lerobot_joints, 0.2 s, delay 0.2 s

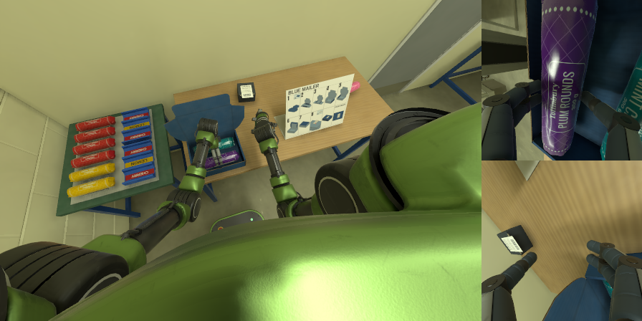R joints 2 -5 104 -28 -32 -138, 606 -271 140, 54 -3 -84, -76 41 -50, 76, tips 0 -47 145, 12 46 146, -12 45 146. L joints -27 20 74 -5 -85 -153, 487 -8 73, -50 0 -87, 87 0 -50, 56, tips 0 37 145, 12 -37 146, -12 -37 146. Torso joints 710. Base. Camera 90 -19 892, 39 -12 -91, -30 -95 0
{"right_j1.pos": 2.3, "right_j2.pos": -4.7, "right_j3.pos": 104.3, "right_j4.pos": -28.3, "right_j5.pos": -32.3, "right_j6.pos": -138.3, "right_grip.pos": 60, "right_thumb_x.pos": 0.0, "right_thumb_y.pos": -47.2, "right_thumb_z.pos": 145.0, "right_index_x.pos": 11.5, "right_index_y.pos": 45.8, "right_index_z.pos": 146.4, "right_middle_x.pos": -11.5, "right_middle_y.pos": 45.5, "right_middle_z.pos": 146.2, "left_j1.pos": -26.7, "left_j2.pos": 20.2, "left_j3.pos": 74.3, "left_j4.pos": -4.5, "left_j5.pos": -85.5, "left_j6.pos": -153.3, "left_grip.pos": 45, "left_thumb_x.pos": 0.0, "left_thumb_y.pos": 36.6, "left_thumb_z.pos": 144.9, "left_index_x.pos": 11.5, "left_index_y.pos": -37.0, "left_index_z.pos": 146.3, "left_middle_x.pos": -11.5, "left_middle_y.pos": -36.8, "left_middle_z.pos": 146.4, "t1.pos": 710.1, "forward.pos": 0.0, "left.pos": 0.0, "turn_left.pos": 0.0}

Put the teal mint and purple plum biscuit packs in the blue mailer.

{"right_j1.pos": 2.3, "right_j2.pos": -4.7, "right_j3.pos": 104.2, "right_j4.pos": -28.3, "right_j5.pos": -32.3, "right_j6.pos": -138.2, "right_grip.pos": 60, "right_thumb_x.pos": 0.0, "right_thumb_y.pos": -47.4, "right_thumb_z.pos": 145.0, "right_index_x.pos": 11.5, "right_index_y.pos": 46.2, "right_index_z.pos": 146.4, "right_middle_x.pos": -11.5, "right_middle_y.pos": 45.1, "right_middle_z.pos": 146.2, "left_j1.pos": -26.9, "left_j2.pos": 19.5, "left_j3.pos": 70.5, "left_j4.pos": -4.4, "left_j5.pos": -81.0, "left_j6.pos": -152.4, "left_grip.pos": 34, "left_thumb_x.pos": 0.0, "left_thumb_y.pos": 35.2, "left_thumb_z.pos": 144.9, "left_index_x.pos": 11.5, "left_index_y.pos": -36.0, "left_index_z.pos": 146.3, "left_middle_x.pos": -11.5, "left_middle_y.pos": -35.8, "left_middle_z.pos": 146.4, "t1.pos": 710.2, "forward.pos": 0.0, "left.pos": 0.1, "turn_left.pos": 0.0}
